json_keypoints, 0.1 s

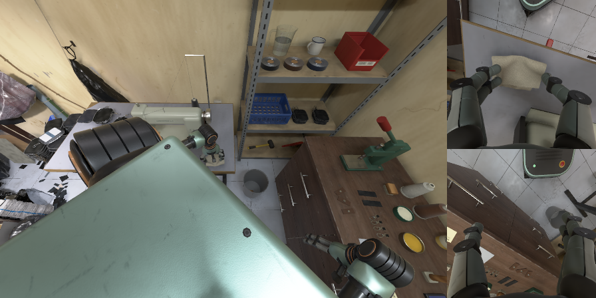R 344 -238 950, 0 0 -100, 0 100 0, 126, tips 0 -75 146, 12 74 147, -12 74 147. L 342 384 870, 4 -2 -100, -85 53 -5, 67, tips 0 42 145, 12 -41 147, -12 -41 146. Camera 99 51 1623, 37 38 -84, 72 -70 0
{"right": {"points": [343.7, -237.7, 1069.5, 343.6, -311.0, 949.6, 343.6, -164.9, 949.4], "thumb": [0.0, -74.9, 145.6], "index": [11.5, 73.6, 146.7], "middle": [-11.5, 73.6, 146.7]}, "left": {"points": [336.9, 386.7, 990.2, 305.2, 406.7, 868.2, 378.7, 361.2, 872.4], "thumb": [0.0, 42.4, 145.4], "index": [11.5, -41.1, 146.6], "middle": [-11.5, -41.3, 146.4]}}

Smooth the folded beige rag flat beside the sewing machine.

{"right": {"points": [344.4, -237.9, 1069.2, 344.3, -311.1, 949.3, 344.2, -165.0, 949.1]}, "left": {"points": [336.8, 385.8, 978.4, 304.4, 405.5, 856.6, 378.3, 360.4, 860.5], "thumb": [0.0, 42.7, 145.4], "index": [11.5, -41.5, 146.6], "middle": [-11.5, -41.9, 146.4]}}
